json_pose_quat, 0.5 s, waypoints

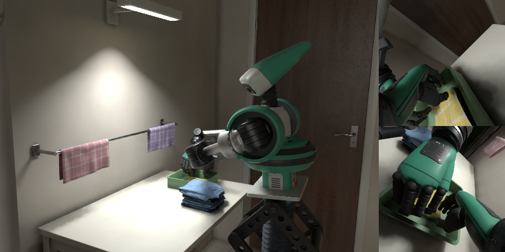R 504 -328 876, 1 -3 -100, 6 100 -3, 19, tips 15 30 124, 21 64 125, 4 64 125, -13 64 122, -27 66 109. L 417 -328 876, 22 -16 -96, 6 99 -15, 19, tips 15 -30 125, 21 -64 125, 4 -64 125, -13 -65 122, -28 -66 109. Base. Camera -242 1321 1414, 42 -90 -15, -91 -42 1
{"right": {"position": [0.504, -0.328, 0.876], "rotation": [0.003, 0.029, 0.999, -0.017], "gripper": 0.019, "thumb": [0.015, 0.030, 0.124], "index": [0.021, 0.064, 0.125], "middle": [0.004, 0.064, 0.125], "ring": [-0.013, 0.064, 0.122], "little": [-0.027, 0.066, 0.109]}, "left": {"position": [0.417, -0.328, 0.876], "rotation": [0.111, 0.023, 0.990, -0.080], "gripper": 0.019, "thumb": [0.015, -0.030, 0.125], "index": [0.021, -0.064, 0.125], "middle": [0.004, -0.064, 0.125], "ring": [-0.013, -0.065, 0.122], "little": [-0.028, -0.066, 0.109]}, "base": [0.000, 0.000, 0.000]}

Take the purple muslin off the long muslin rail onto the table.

{"right": {"position": [0.501, -0.317, 0.917], "rotation": [0.003, 0.029, 1.000, -0.007], "ring": [-0.013, 0.064, 0.121], "little": [-0.027, 0.067, 0.109]}, "left": {"position": [0.414, -0.317, 0.917], "rotation": [0.109, 0.024, 0.991, -0.076]}}
